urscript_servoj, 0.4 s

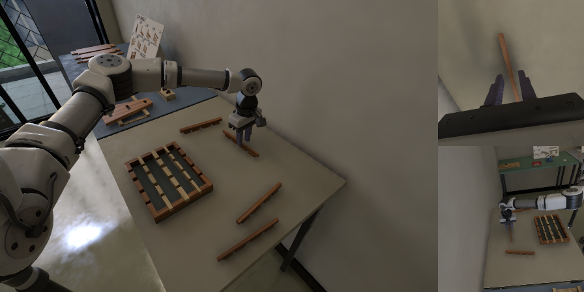R joints -51 98 103 80 80 79 62, 823 126 39, -1 0 -100, -100 -2 1, 29. Torso joints 608. Base. Camera 391 -282 542, 46 59 -67, 78 -62 -1
servoj([-0.8875, 1.7035, 1.8010, 1.3924, 1.3938, 1.3750, 1.0777])
rq_move(187)
set_torso([0.608])
set_base([0.000, 0.000, 0.0000])

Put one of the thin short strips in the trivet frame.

servoj([-0.8809, 1.6767, 1.8226, 1.3882, 1.4149, 1.3491, 1.0732])
